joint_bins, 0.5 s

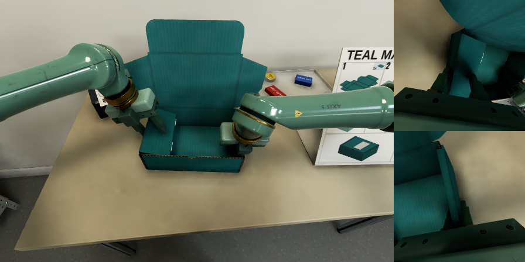R joints 100 33 -102 116 -147 92 -118, 513 -114 18, 34 -1 -94, -3 -100 0, 9. L joints 91 42 -78 105 115 -92 87, 524 120 75, 5 -32 -95, -4 -95 32, 48. Torso joints 207. Base. Head 0 50. Camera 202 0 455, 64 0 -77, 0 -100 0

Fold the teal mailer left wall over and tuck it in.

128 128 128 128 128 128 128 18 135 118 112 138 101 116 157 112 128 128 128 128 128 128
